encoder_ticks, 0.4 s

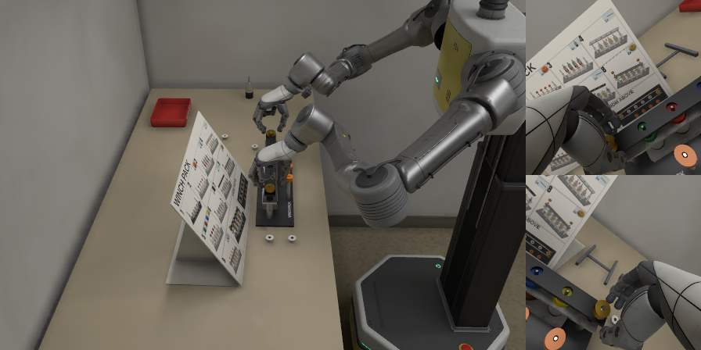R joints 35 40 -49 122 20 -90 66, 598 -153 123, 0 1 -100, 100 0 0, 35, tips 14 25 134, 26 76 135, 7 76 135, -11 44 68. L joints 56 51 -77 123 27 -80 90, 596 137 123, 0 1 -100, -100 -1 0, 35, tips 14 -25 134, 26 -76 135, 7 -76 135, -11 -44 67. Torso joints 774. Base. Camera 582 1279 988, 3 -80 -59, -100 -3 0
2442,2500,1488,3431,2273,1024,2798,35,14,25,134,26,76,135,7,76,135,-11,44,68,2680,2626,1172,3448,2350,1132,3074,35,14,-25,134,26,-76,135,7,-76,135,-11,-44,67,774,0,0,2048

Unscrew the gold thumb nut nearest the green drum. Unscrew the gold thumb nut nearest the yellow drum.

2465,2444,1457,3422,2246,979,2818,34,15,25,134,26,75,135,7,75,135,-11,43,71,2652,2697,1180,3476,2339,1183,3061,34,14,-26,134,26,-76,135,7,-76,135,-11,-43,71,773,0,0,2048
